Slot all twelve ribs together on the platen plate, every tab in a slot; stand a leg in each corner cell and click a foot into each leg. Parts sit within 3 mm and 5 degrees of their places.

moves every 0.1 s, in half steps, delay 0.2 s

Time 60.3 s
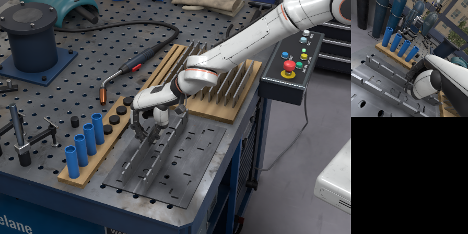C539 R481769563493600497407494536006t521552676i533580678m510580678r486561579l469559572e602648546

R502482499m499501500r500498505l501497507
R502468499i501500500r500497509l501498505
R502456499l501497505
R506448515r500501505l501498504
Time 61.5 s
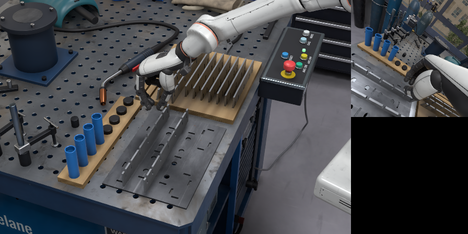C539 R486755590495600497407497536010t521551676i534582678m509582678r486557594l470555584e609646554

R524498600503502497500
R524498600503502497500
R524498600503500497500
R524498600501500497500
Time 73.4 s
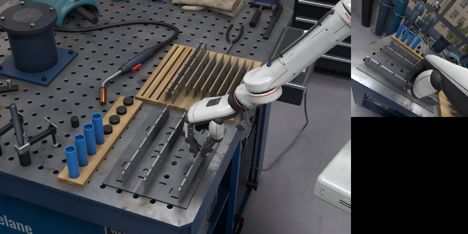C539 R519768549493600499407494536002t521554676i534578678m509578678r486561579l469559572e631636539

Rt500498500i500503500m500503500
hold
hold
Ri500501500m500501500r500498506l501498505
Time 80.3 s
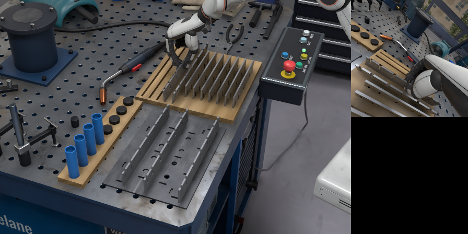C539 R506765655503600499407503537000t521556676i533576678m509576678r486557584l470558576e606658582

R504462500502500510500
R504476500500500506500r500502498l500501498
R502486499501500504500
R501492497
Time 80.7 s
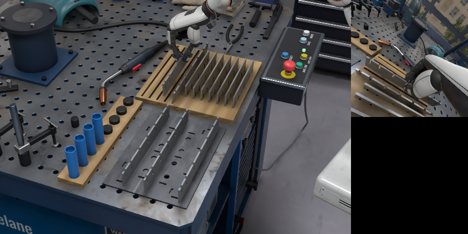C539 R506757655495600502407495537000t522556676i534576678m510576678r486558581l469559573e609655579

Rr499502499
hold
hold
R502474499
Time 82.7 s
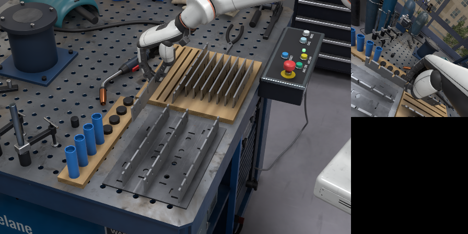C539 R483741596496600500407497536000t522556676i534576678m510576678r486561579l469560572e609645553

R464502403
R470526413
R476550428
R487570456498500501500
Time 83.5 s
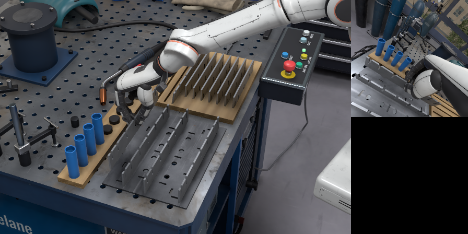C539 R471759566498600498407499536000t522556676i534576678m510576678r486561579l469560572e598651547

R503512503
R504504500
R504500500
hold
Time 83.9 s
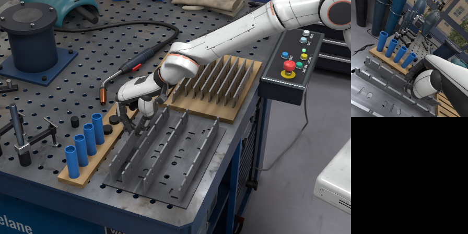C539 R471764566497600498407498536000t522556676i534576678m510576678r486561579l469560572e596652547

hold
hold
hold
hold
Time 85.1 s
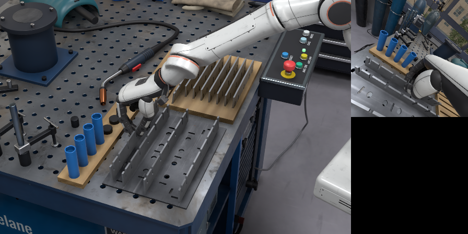C539 R472765567497600498407498536000t522556676i534576678m510576678r486561579l469560572e596652547

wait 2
R502494499501502502500
R504496499
R504498499501500502500
R504500500
R503500501
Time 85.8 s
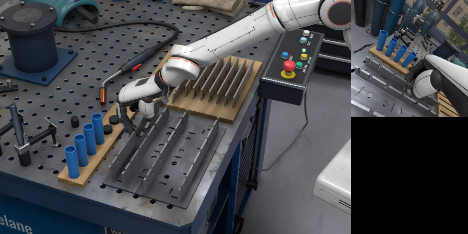C539 R472765566496600498407497536000t522556676i534576678m510576678r486561579l469560572e596652547

R503500501
R502500499
R504500499
R504500499
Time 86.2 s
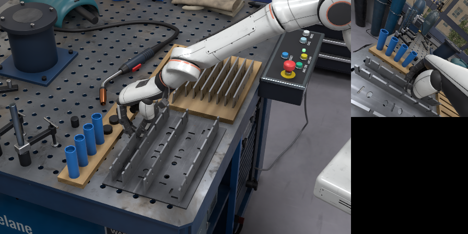C539 R472767567496600499407497536000t522556676i534576678m510576678r486561579l469560572e596652547

R504500500
hold
hold
hold
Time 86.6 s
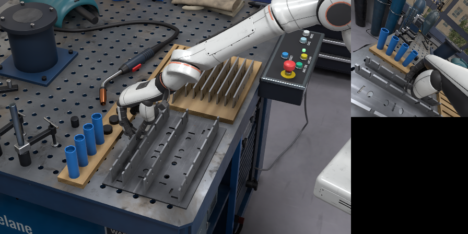C539 R472768566496600498407497536000t522556676i534576678m510576678r486561579l469560572e596653547

Rt502525490i497488495m498486493
R503498501t501513496i499494498m499493497
R501498502t501500500i500499500m500499500
R503494501t500499500i500501500m500501500
R506486500t500499500i500502500m500502500
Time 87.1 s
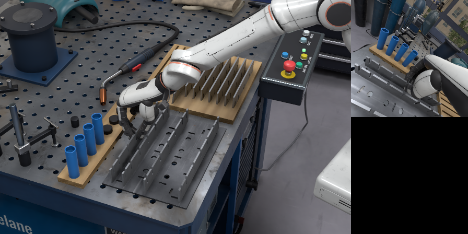C539 R472768567496600499407496536000t522555676i534577678m510576678r486561579l469560572e595653547

R506478498t500499499m500502499
R504476499
R504472500i500501500
R505460502
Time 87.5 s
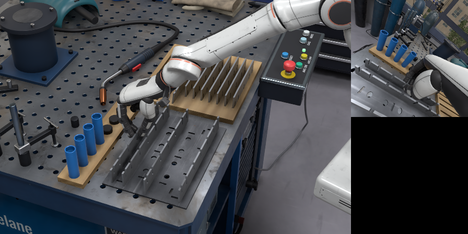C539 R472764566496600498407496536005t522553676i534579678m510579677r486561579l469560572e597651547

R513452521t500499501i500503500m500503501r500498506l501498505
R524454551m499503501r500498505l500498505
R539468577499500498500r501497510l500497508
R547482591t500499500i499501500r501499506l500499505
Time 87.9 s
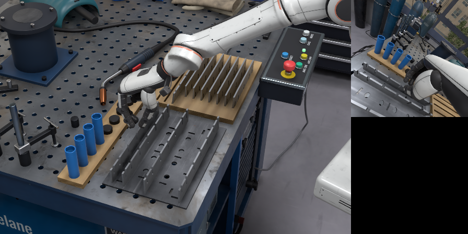C539 R475756572496600499407496536008t522552676i534581678m510581678r486559584l469558576e602648548

R549494597499502496500r500500505l501500504
R547498598r499500503l501500502
R547498598500500496500r499500503l501500502
R552498600l500500502
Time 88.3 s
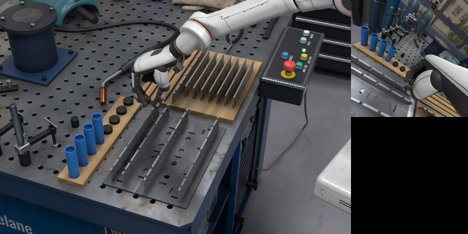C539 R484754592497600498407498537010t522551676i533582678m509582678r486558590l469557581e607647554

R550498599501500497500r500499502l500500502
R550498599r500499502
R550498599501502497500l501499501
R550498599500502496500l501499501
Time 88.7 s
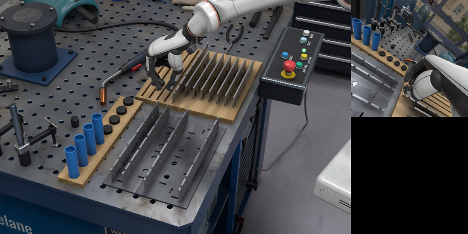C539 R494754614499600498407500537010t522551676i533582678m509582678r486557593l469556583e609647561

R549498597500500496500
R547498598501500497500
R548498595501500497500
R546498589
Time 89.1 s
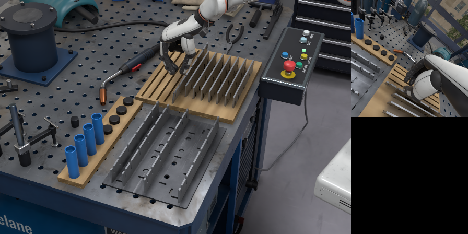C539 R504754635502600498407502537010t522551676i533582678m509582678r486557594l470556584e611649570

R537502572
R526508550502502499500
R515512528
R508512510
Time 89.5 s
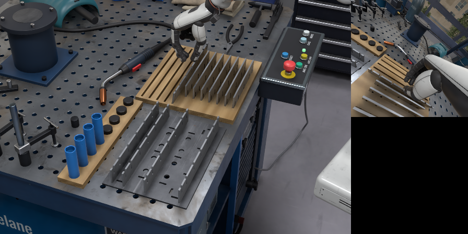C539 R512755651503600498407503537010t522551676i533582678m509582678r486557594l470556584e611652577

R503510501
R502508499
hold
R501500497
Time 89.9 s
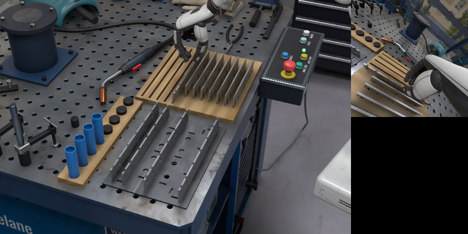C539 R513757653503600499407503538010t522551676i533582678m509582678r486557594l470556584e611653578

hold
hold
hold
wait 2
R501500497
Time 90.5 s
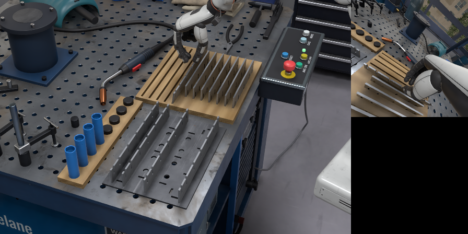C539 R513757653503600499407503538010t522551676i533582678m509582678r486557594l470556584e611653578

hold
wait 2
R504514499
R504528499
R502536499
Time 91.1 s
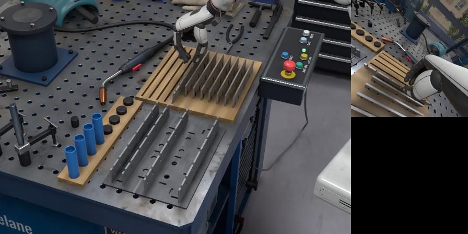C539 R513758653503600499407503538010t522551676i533582678m509582678r486557594l470556584e610653578

R498530501
R498524501
R500514500500498500500
R502504499
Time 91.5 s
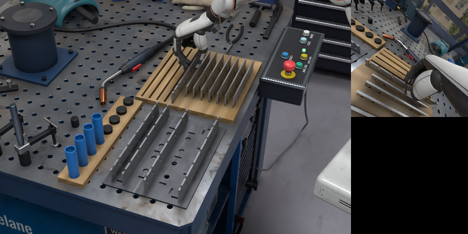C539 R513765653503600499407504538010t522551676i533582678m509582678r486557594l470556584e608656580

hold
Rt499500501
Rt499501501i500497500m500497500
Rt500504500i500495500m500494500
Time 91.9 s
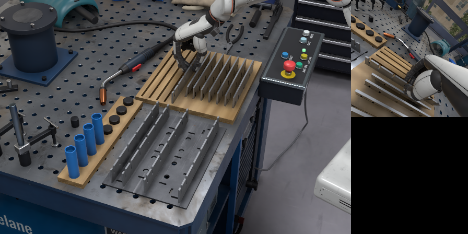C539 R512767653503600499407504537009t522551676i533582678m509582678r486557594l470556584e608656580

Rt500506500i500495500
Rt500506500i500494500m500494500
Rt500505498i500498499m500497498
Rt502515494i499493497m499492496r500501496l500500497
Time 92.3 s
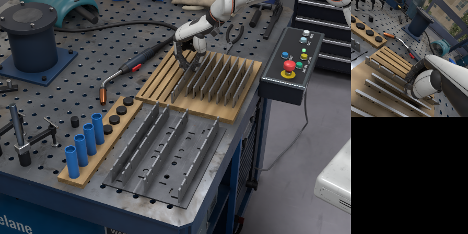C539 R513767653503600499407504537003t521554677i533578678m509577679r486557594l470556584e608656580

Rt503526489i497489495m499488493r500500496l501501496
Rt503528489i497487495m499487493r500500496
Rt503528489m499486493r500500496l501501496
R502496499t503527489r500500496
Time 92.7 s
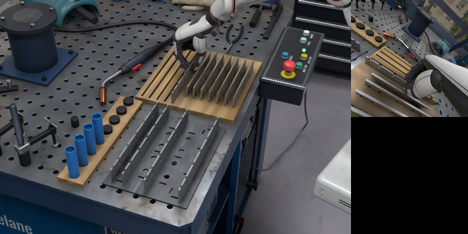C539 R512767653503600499407504537000t521556676i533576678m509576678r486557591l470556581e608656580

R502492499r500501496l501501497
R500486500r500501496l500501497
R500478500
R502466499502500506500r500501496l500501497
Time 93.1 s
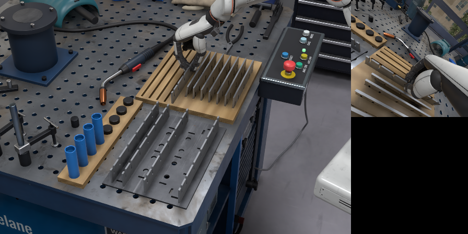C539 R513767653503600498407504537000t522556676i534576678m510576678r486558586l470557577e608656580

R504460499504502509500
R506456498504502511500i497487494r500501497l500501497
R504464499504500509500
R504476499503500507500r499502498
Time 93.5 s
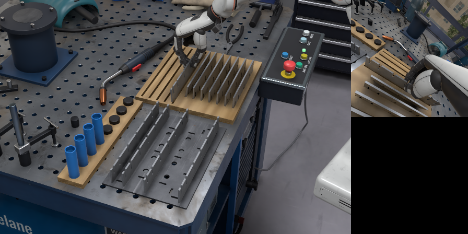C539 R512761653499600501407499537000t522556676i534576678m510576678r486559582l469558574e612652577

R502486499
hold
hold
R504494499
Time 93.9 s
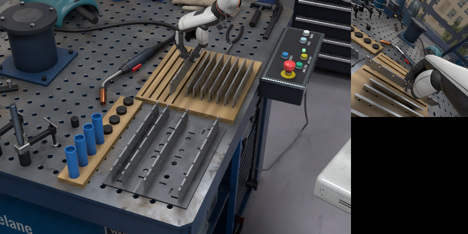C539 R512757653495600503407494537000t522556676i534576678m510576678r486560580l469559572e613651576

hold
hold
hold
R502476499
R501456497
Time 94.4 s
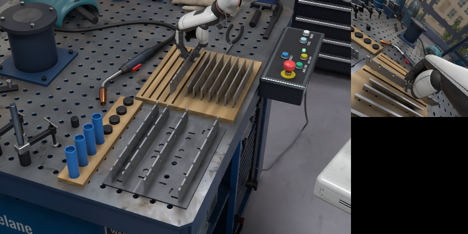C539 R512757653495600502407494537000t522556676i534576678m510576678r486560580l469559572e613651576

R500434485
R501428465
R499440438
R500464412
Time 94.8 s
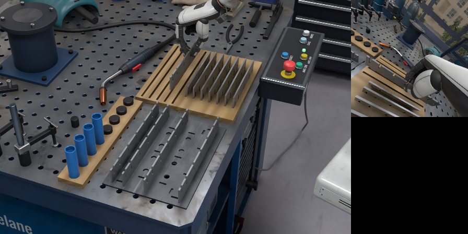C539 R512748651494600502408494538000t522556676i534576678m510576678r486560580l469559572e617647571

R498486397499498498500
R497492394
R498496396497498497500
R500494397
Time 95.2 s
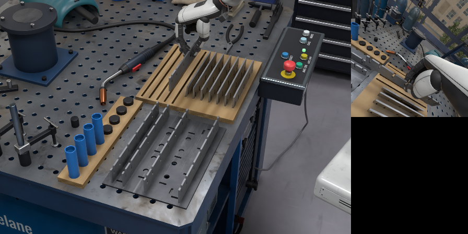C539 R512742632494600503407494537000t522556676i534576678m510576678r486560580l469559572e623641560

R498494397
R498494396497500497500m498485492r500501499
R498496396
R498494397497498497500
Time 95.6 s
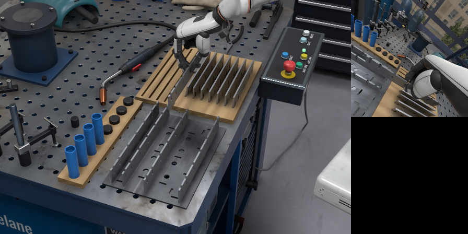C539 R511742609495600502407495537000t522556676i534576678m510576678r486560580l469559572e628638550

R499494399
R500494397
R500496397497500499500
R498494397497500497500
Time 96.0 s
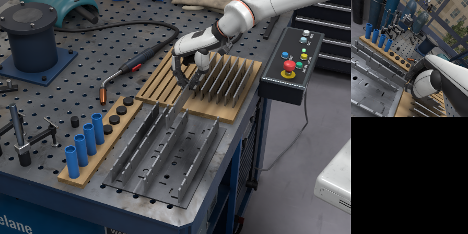C539 R511742587497600501407497536000t522556676i534576678m509576678r486561580l469559572e634636544

R498498397497498497500
R500508401
R500532414
R501556431497500499500
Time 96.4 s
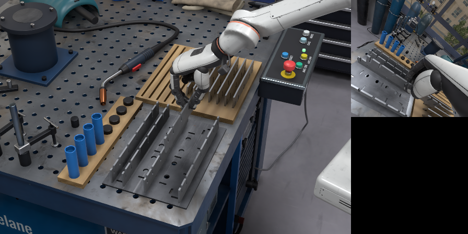C539 R510742564498600501407498536000t522556676i534576678m509576678r486561580l469559572e636635541

R502574461
R502574484
R504556499
R504534500
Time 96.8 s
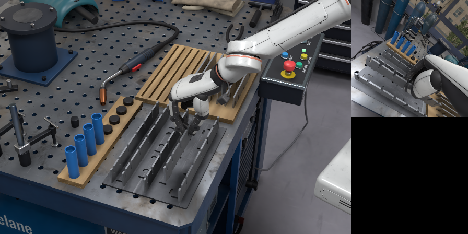C539 R510756551499600501407499536000t522556676i534576678m509576678r486561580l469559572e629637540

R503518503
R503510501
R503504501
R503500501
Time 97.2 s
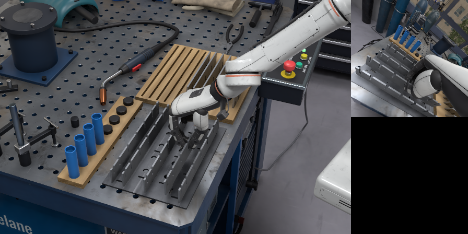C539 R510764551499600500407499536000t522556676i534576678m509576678r486561580l469559572e625638540

hold
hold
hold
hold
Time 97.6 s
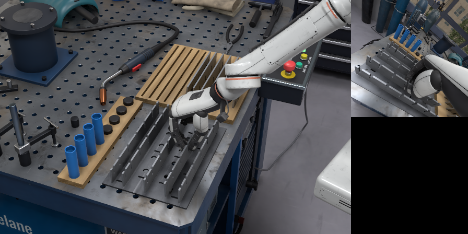C539 R510765551499600500407499536000t522556676i534576678m509576678r486561580l469559572e624638540

hold
R503496501
hold
hold
R504494500
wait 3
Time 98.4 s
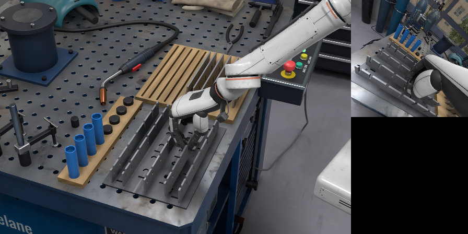C539 R510765552499600500407499536000t522556676i534576678m509576678r486561580l469559572e625638540

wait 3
R503496501498498501500
R503498501496498501500
R503500501
R502502499
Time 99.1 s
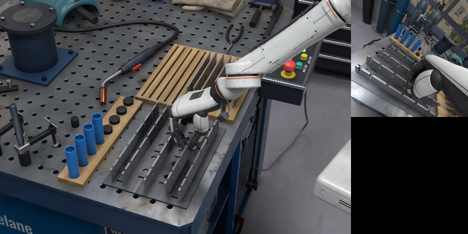C539 R510765552499600499406499535000t522556676i534576678m509576678r486561580l469559572e625638540

R502502499
R504502499
R504502500
R503502501
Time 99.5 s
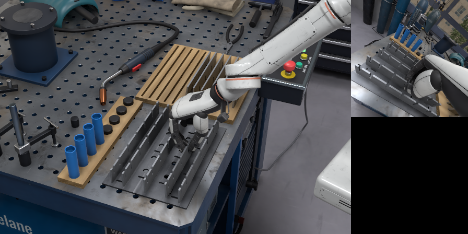C539 R510767552499600498406499535000t522556676i534576678m509576678r486561580l469559572e624638541

R503502501
R502500499
hold
hold
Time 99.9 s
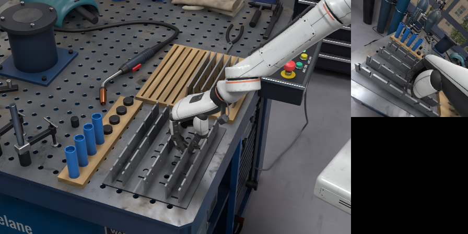C539 R510768552499600498406499535000t521556676i534576678m509576678r486561580l469559572e623638541

R503502501t502520493i497490496m499489494
R503500501t501507498i499497499m500496498
R504490500t500499500i500501500m500501500
R506480500t500499500i501501500m500501500
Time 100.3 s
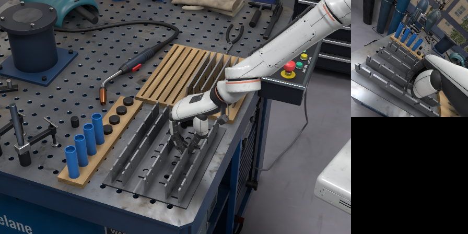C539 R510768552498600498406499535000t521555676i533577678m509576678r486561580l469559572e622638541

R506474500t500499500i500502500m500502500
R506476500
R503468501t500499500
R501456508i500502500m500501500
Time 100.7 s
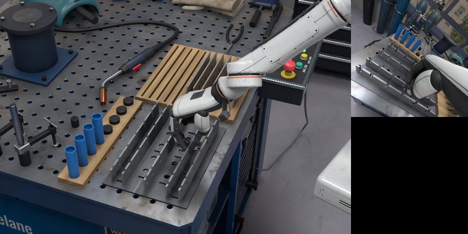C539 R510764551498600498406499535004t521553677i534579678m509579678r486561580l469559572e626637540

R506454536m500504500r500498503l501498503
R512460568t500499500i500502500m500503500r500496505l500499505
R513476592t500499500r500497509l501496506
R512488603t500499500i500501500r500499505l501498507
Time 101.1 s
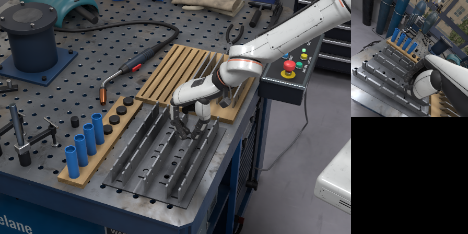C539 R511754561498600498406499535008t521552677i534581678m509582678r486558584l469557576e631636541

R513498609501500497500t500499500r500500504l500500505
R513498609r500500503l501500505
R515498608r500499504
R516498606501502497500r500500503l501500502
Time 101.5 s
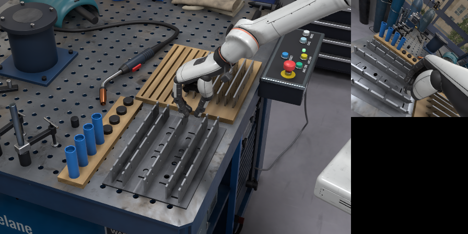C539 R513754582499600498406500535009t521551677i534582678m509582678r486557589l469556582e630637546

R514498606r500500503l500500501
R515500608
R514500606
R514498606504502499500r500500501
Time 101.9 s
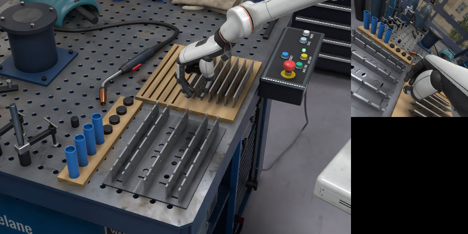C539 R516754605501600497407502536010t521551677i534582678m509582678r486557593l469556584e625639553

R513498604
R513498604
R514498606502502499500
R516498606
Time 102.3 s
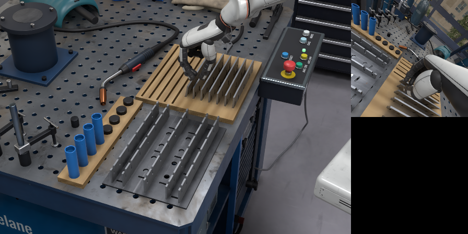C539 R518754628502600498407502536010t521551677i534582678m509582678r486557594l469555584e620643563

R514500596502500499500
R512500585502500499500
R508504564
R506510538
